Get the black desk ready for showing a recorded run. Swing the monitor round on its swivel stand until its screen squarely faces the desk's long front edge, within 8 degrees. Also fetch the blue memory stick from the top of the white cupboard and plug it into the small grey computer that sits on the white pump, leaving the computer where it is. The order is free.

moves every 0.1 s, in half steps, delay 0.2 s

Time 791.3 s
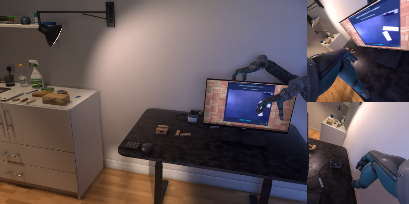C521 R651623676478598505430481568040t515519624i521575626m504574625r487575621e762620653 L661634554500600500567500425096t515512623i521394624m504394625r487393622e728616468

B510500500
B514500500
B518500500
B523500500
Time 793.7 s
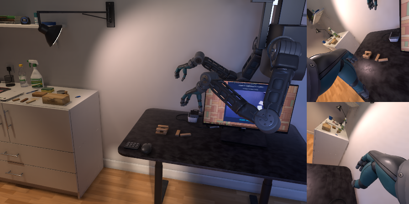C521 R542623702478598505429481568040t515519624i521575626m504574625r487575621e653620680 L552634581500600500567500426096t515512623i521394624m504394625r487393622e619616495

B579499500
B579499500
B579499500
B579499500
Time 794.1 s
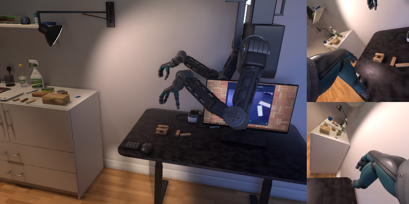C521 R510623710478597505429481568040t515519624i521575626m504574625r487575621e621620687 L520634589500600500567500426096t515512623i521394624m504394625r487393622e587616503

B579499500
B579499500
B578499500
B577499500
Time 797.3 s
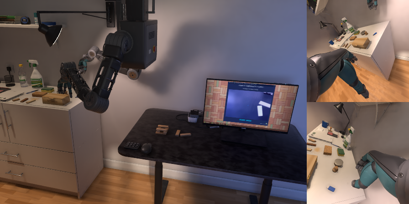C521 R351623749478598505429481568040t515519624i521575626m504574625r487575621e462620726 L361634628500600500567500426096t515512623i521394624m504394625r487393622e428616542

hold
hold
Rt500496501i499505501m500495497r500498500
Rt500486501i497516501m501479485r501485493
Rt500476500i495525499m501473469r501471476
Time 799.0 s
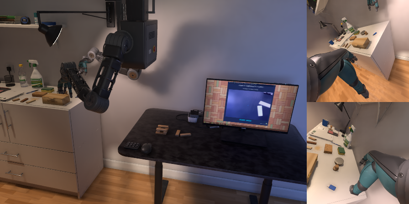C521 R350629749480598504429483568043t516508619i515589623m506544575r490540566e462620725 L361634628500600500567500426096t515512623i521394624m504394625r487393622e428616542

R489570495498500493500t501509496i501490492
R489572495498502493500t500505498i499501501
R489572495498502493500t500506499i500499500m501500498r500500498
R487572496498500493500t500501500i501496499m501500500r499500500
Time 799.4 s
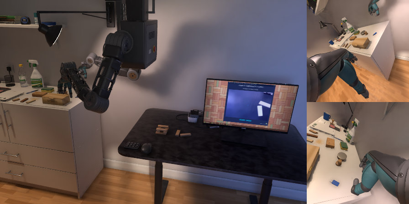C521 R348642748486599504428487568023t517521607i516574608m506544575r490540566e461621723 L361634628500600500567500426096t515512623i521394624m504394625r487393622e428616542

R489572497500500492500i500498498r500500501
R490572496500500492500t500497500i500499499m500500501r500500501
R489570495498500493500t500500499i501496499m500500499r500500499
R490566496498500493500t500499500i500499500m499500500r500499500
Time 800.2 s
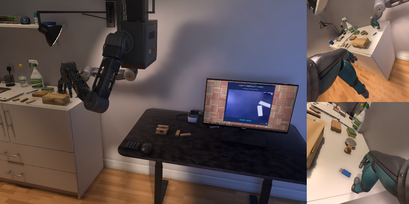C521 R344671746497600502427497569018t517524606i517570607m506544574r490540565e454620719 L361634628500600500567500426096t515512623i521394624m504394625r487393622e428616542

R497516500i500501501
hold
hold
Re500498508
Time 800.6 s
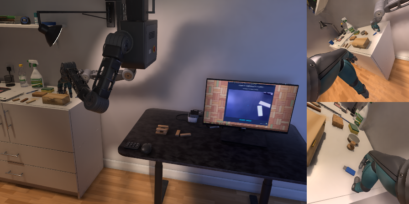C521 R343676745498600502428498569018t517523607i517570608m506543575r490540566e453620718 L361634628500600500567500426096t515512623i521394624m504394625r487393622e428616542

R499502499
R496504499e496494513
R493508499499498499500e493494516
R493510499e493492516
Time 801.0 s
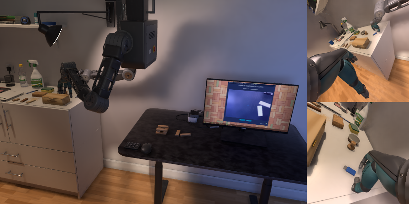C521 R343676745498600502428498569019t517523607i517570608m506544575r490540566e453619719 L361634628500600500567500426096t515512623i521394624m504394625r487393622e428616542

R494510497e493496507
R494508497e493496502
R493510499
R491508497
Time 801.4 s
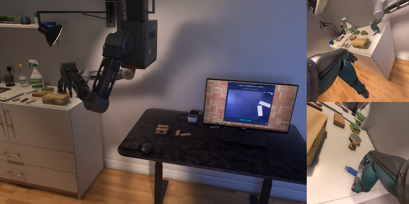C521 R342678745499600501427499569019t517523607i517570608m506544575r490540566e451618721 L361634628500600500567500426096t515512623i521394624m504394625r487393622e428616542

R494510497
R497510497
R499510499
R499508499
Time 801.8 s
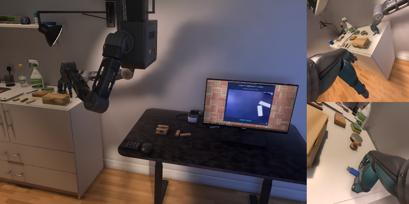C521 R340680744499600501427499568019t517523607i517570608m506544575r490540566e449618721 L361634628500600500567500426096t515512623i521394624m504394625r487393622e428616542

R499508499
R499508499
R500510500
R501500499
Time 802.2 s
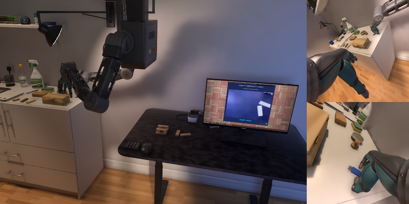C521 R340681744499600501427498568018t517523607i517570607m506544575r490540566e449617720 L361634628500600500567500426096t515512623i521394624m504394625r487393622e428616542

hold
Ri499501500
hold
hold
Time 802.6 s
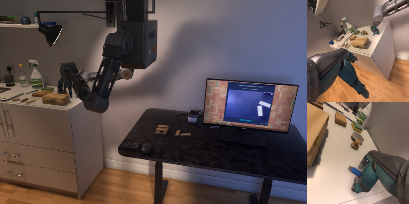C521 R340681744499600501427498568019t517523607i517570607m506544575r490540566e449617720 L361634628500600500567500426096t515512623i521394624m504394625r487393622e428616542

hold
Rt501505500i501496501
hold
R500502500i501495500
Rt500502500i500495500
Ri500495500
Rt500502500i500495500
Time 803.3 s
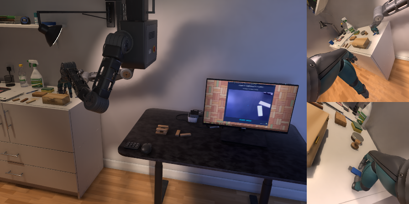C521 R340681744499600501427498568012t517528607i518566608m506544575r490540566e449617720 L361634628500600500567500426096t515512623i521394624m504394625r487393622e428616542

Rt500503500i500495500
R500504500t500504500i500495500
Rt500500499i500499500
R501504499t501503498i501497498m500500498r500500498
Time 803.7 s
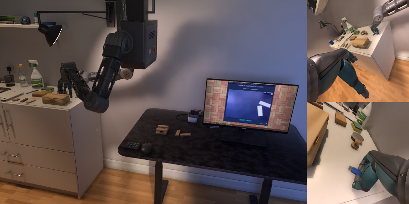C521 R340681744499600501427498568007t517530607i518560608m506543575r490540566e449617720 L361634628500600500567500426096t515512623i521394624m504394625r487393622e428616542

Rt501506497i501495497m500500497r500500497
R501502499t501507497i501494497m500500497r500500497
Ri501493497m500500497r500500497
Rm500500497r500500497
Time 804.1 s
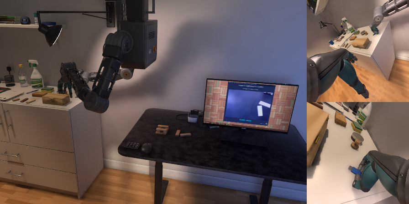C521 R340681744499600501427498568006t518531606i518560607m506544572r490540564e449617720 L361634628500600500567500426096t515512623i521394624m504394625r487393622e428616542

Rm500500497r500500497
Rm500500497r500500497
hold
R500498500t499505497m500500497r500501497 L501502501
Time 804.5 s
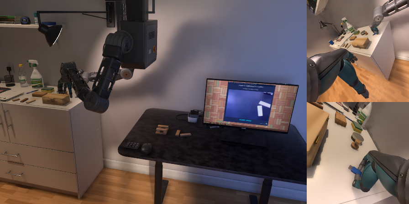C521 R340681744499600501427498568005t518532606i518560607m507544569r490540560e449617720 L361634628500600500567500426096t515512623i521394624m504394625r487393622e428616542

R501492499 L507504504503502500500
R501484501m500500497 L513506507503506500500
R501482501m500501498r500501499 L519510509503506500500
R500482500 L519512512506508500500
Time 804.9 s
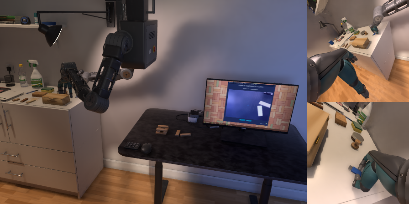C521 R340680744499600501427499568005t518532606i518561608m507544565r490541557e449618720 L362634628500600501566501425096t515512623i521394624m504394625r487393622e429616541

R501482499 L522512515506508500500
R504474498500502500500 L524514515506510500500
R507462498500504500500 L529516519508512500500
R523456497500506500500 L533518520508512500500
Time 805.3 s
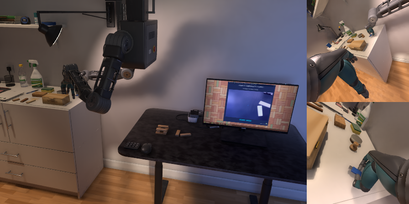C521 R340676744499600501427498569006t518532606i518561608m507545564r490542556e450618721 L366636631500600504562503421096t515512623i521394624m504394625r487393622e432616541

R549458492500508500500 L534520519508512500500
R573468490500516503500 L536520520508514500500
R587486487500530508500 L536522520508514500500
R593502484499538513500 L534520522508514500500
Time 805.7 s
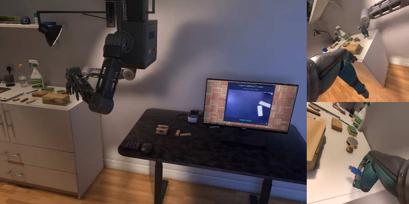C521 R347667743498600501431498572006t518532606i518561608m507545564r490542556e460621721 L373640636501599510554508416096t515512623i521394624m504394625r487393622e436616539

R603510482499538513500 L534520522508512500500
R609510485499536510500e597512476 L534520522508512500500
R610510483500536508500e597500493 L536522523508514500500
R610510483499534510500e596496489 L533520523508514500500
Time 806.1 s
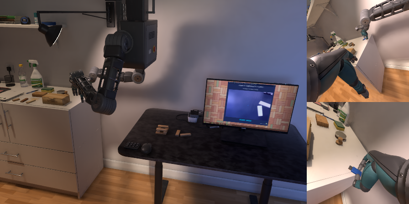C521 R367667740490599502452494588006t518532606i518561608m507545564r490542556e479625714 L380644640502599516546513412096t515512623i521394624m504394625r487393622e440617538

R610512480499534510500e597492471 L533520520508514500500
R610514480499534510500e593488464 L536520520510514498500
R608512482500532508500e589480477 L534520522508512500500
R609512485500528503500e585474495 L533522523508512500500
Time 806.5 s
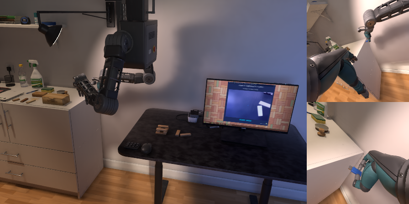C521 R390669737483598504476492597006t518532606i518561608m507545564r490542556e499624709 L388649645505598522536519409096t515512623i521394624m504394625r487393622e442617537

R607510486498520496500e579470495 L535522525508514500500
R604510483497514492500e576466487 L534520522508514500500
R606510482494512489500e573464481 L533518520508514500500
R607510483495512487500e573460481 L532520519508512500500
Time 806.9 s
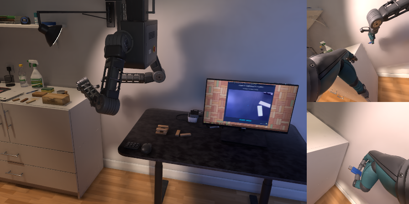C521 R413672734482598506494492600006t518532606i518561608m507545564r490542556e517617707 L395653650507596527527524407096t515512623i521394624m504394625r487393622e443617538

R606510485497512489500e570454481 L526518519508510500500
R606510485497512489500e567450481 L526516516507510498500
R606510485497512489500e565446481 L522512515506510500500
R603508485497512489500e559446482 L520510514506508500500
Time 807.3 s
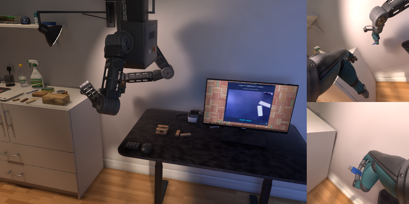C521 R435674730490599504502496600006t518532606i518561608m507545564r490542556e532608703 L401657655510594532519530407096t515512623i521394624m504394625r487393622e443617538

R593508486497510492500e552448483 L517510511503506500500
R578508488497510492500e541456486 L514510508503506500500
R558506492498508493500 L510506507503504500500
R535502495498504496500 L506504506503502500500
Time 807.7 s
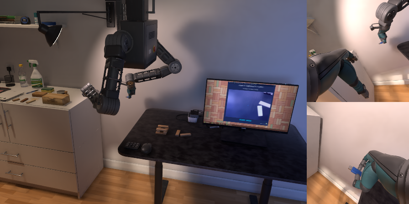C521 R456676727497600502510498600006t518532606i518561608m507545564r490542556e543597700 L406659657512593534514533407096t515512623i521394624m504394625r487393622e443618539

R517502497
Ri502492495m500501499r500501499
hold
hold
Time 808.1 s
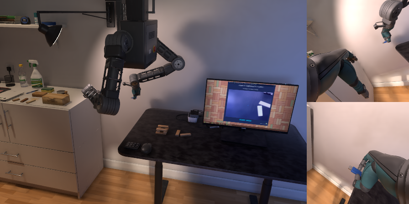C521 R463676726500600502512498599006t518532606i518561608m507545563r490542556e545594699 L407660658513592536513534407096t515512623i521394624m504394625r487393622e443618539

B499500500
B494500500
B486500500
B477500500
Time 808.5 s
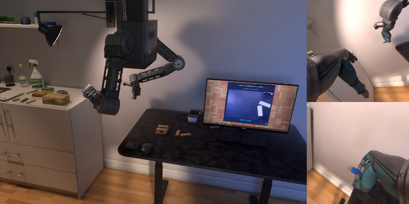C521 R463676726500600502512498599006t518532606i519561608m507546563r490543555e546594699 L407659658513593536513534407096t515512623i521394624m504394625r487393622e444618539

B470500500
B463501499
B456501499
B449500499
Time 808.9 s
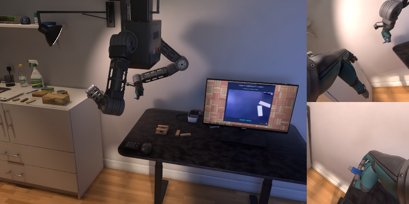C521 R473676724500600502512498599006t518532606i519561608m507546563r490543555e557594696 L417659656513593536513534407096t515512623i521394624m504394625r487393622e455618536

B444500500
B439501499
B435501499
B431500499
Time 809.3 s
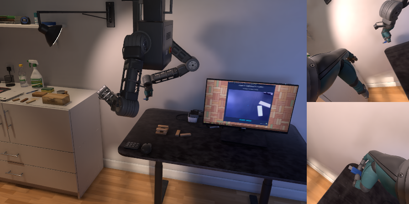C521 R494676719500600502512498599006t518532606i519561608m507546563r490543555e580594691 L438659651513592536512534407096t515512623i521394624m504394625r487393622e477618531

B428500500
B426501499
B426501499
B426501499
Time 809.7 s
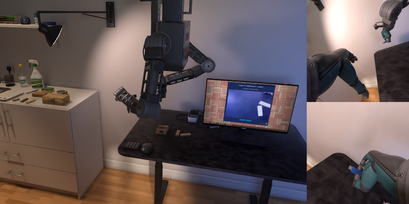C521 R523676712500600502513498599006t518532606i519561608m507546563r490543555e609594683 L466659644513592536512534407096t515512623i521394624m504394625r487393622e506618524

B427500499
B428500499
B430500499
B434501499
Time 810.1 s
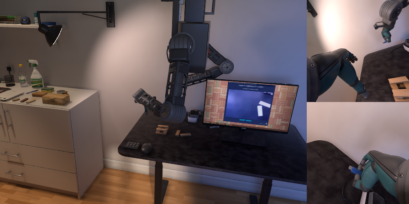C521 R553676704500600502513498599006t518532606i519561608m507546563r490543555e639594676 L497660637513593536512534407096t515512623i521394624m504394625r487393622e536618517

B438501499
B443500500
B449499500
B455500500
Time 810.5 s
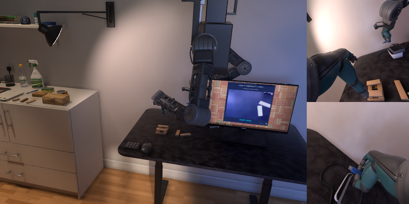C521 R580676697500600502513498599006t518532606i519561608m507546563r490543555e664594669 L523660630513593536512534407096t515512623i521394624m504394625r487393622e561618511

B462501499
B469500499
B476499500
B484500500
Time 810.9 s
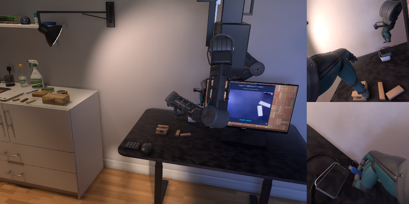C521 R598676693500600501513499599006t518532606i519561608m507546563r490543555e681594665 L541660626513593536512534407096t515512623i521394624m504394625r487393622e577618507

B492501500
hold
hold
hold
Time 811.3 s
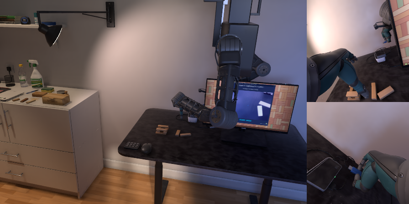C521 R603676692500600502513498599006t518532606i519561608m507546563r490543555e685594664 L546660625513593536512534407096t515512623i521394624m504394625r487393622e581618505

hold
hold
Lt509495502i500496498m500499500
Lt540471500i501488494m500489498r500496499
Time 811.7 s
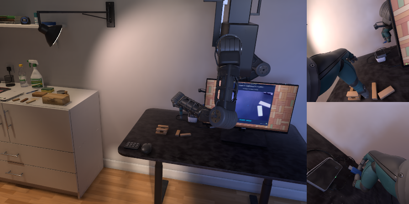C521 R603676692500600502513498599006t518532606i519561608m507546563r490543555e685594664 L546660625513593536512534407096t515512623i521394624m504394625r487393622e581618506

Lt558440485i504472483m500473493r498485494
Lt546417464i505465474m500466486r497477489
Lt503415453i505472477m500473485r496475484
Lt480443466i502488487m501485489
